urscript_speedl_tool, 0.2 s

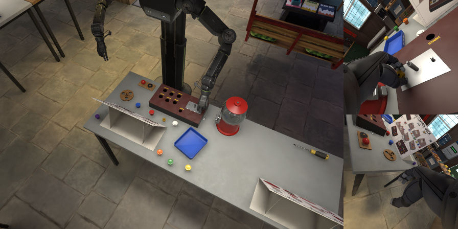R -488 1137 1236, 0 100 0, 21 0 -98, 50, tips 13 8 104, 20 71 106, 5 71 105, -8 34 56, -18 33 50. L 191 1216 822, 0 100 0, 30 0 95, 17, tips 13 -25 104, 19 -53 105, 5 -57 105, -8 -34 54, -18 -33 49. Base. Camera 2090, 0 84 54, 100 0 0

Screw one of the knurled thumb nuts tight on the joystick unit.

speedl(in_tool([-0.002, 0.001, 0.001, 0.00, 0.00, 0.00]), a=5) # right
rq_move(96) # right
set_thumb([0.000, 0.000, 0.000]) # right
set_index([0.000, 0.000, 0.000]) # right
set_middle([0.000, 0.000, 0.000]) # right
set_ring([0.000, 0.000, 0.000]) # right
set_little([0.000, 0.000, 0.000]) # right
speedl(in_tool([-0.006, -0.002, -0.003, 0.02, 0.00, 0.88]), a=5) # left
rq_move(253) # left
set_thumb([0.000, -0.012, -0.005]) # left
set_index([0.000, 0.005, -0.003]) # left
set_middle([0.000, 0.006, -0.003]) # left
set_ring([0.000, 0.000, 0.000]) # left
set_little([0.000, 0.000, 0.000]) # left
set_base([0.000, 0.000, 0.00])
